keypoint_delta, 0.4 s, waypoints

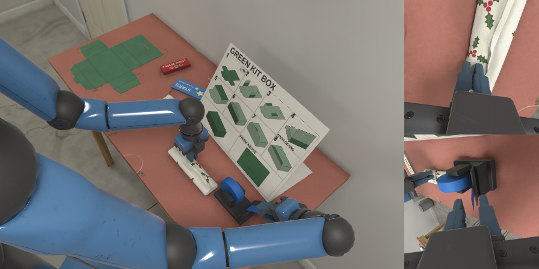R 165 787 324, -42 74 52, 47 67 -58, 23. L -32 883 553, -1 100 -1, -78 -2 -63, 6. Camera 919, 0 81 59, 100 0 0

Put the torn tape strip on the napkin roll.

R495506503500500502501501502 L494505506496499498503499504
